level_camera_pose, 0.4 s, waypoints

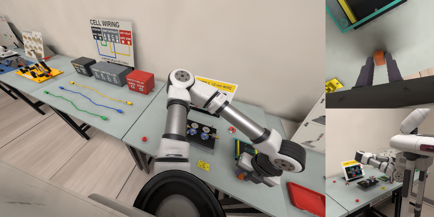R 336 526 113, 0 100 0, 78 0 -62, 24. Base. Camera 552, 0 72 69, 100 0 0
R584632278500600500578500438024 B500500500

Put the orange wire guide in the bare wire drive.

R584630278500600500579500438000
